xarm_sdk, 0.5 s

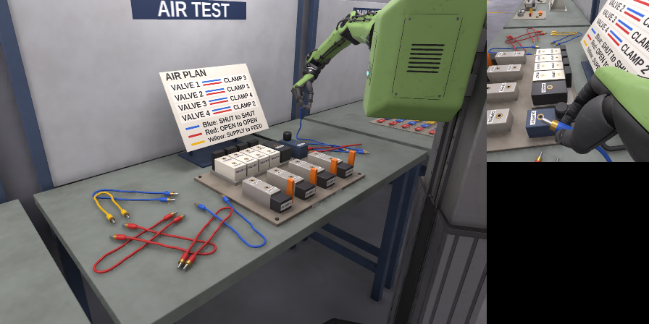R 297 -562 1042, -30 43 -85, 83 56 -1, 2, tips 16 34 124, 16 57 126, 7 45 63, -10 43 56. Base. Camera 217 802 1361, 22 -89 -39, -97 -25 0
arm.set_servo_cartesian([296.7, -562.3, 1042.0, -179.2, -31.6, 123.3])
arm.set_gripper_position(16)
arm.move_thumb(16.2, 34.1, 124.1)
arm.move_index(16.2, 56.6, 125.6)
arm.move_middle(6.9, 45.1, 62.5)
arm.move_ring(-10.2, 42.5, 56.2)
base.move(0.0, 0.0, 0.0)

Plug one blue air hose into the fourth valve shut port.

arm.set_servo_cartesian([299.2, -554.4, 1041.4, -182.3, -30.6, 127.7])
arm.set_gripper_position(0)
arm.move_thumb(19.0, 55.8, 116.0)
arm.move_index(19.9, 36.1, 116.7)
arm.move_middle(6.9, 45.1, 62.4)
arm.move_ring(-10.2, 41.8, 56.7)
